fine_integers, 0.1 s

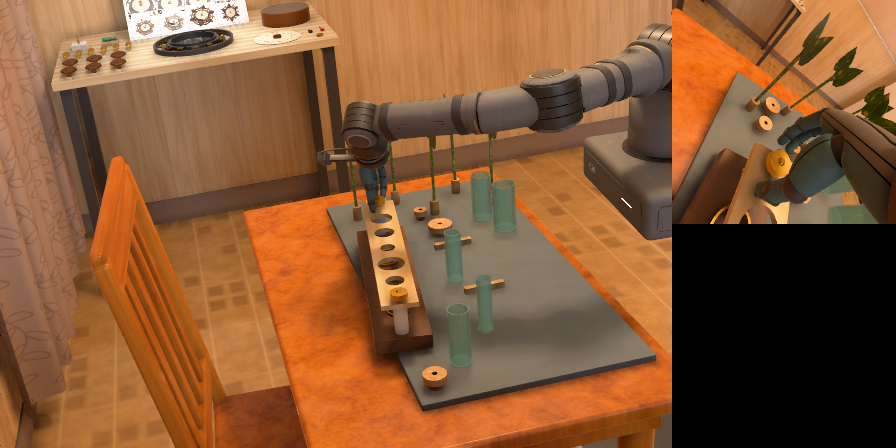R 563 -121 111, 0 0 -100, -32 -95 0, 48, tips 13 9 104, 18 69 105, 4 70 105. Base. Camera 752 1483 845, -6 -90 -43, -99 12 -11
56320,-12075,11068,30979,-5137,34,4783,1268,924,10445,1780,6939,10547,358,6994,10509,0,0,0

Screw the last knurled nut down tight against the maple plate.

56272,-12063,11125,31260,-2934,35,4781,1275,979,10446,1755,6996,10536,356,6971,10506,18,8,-1
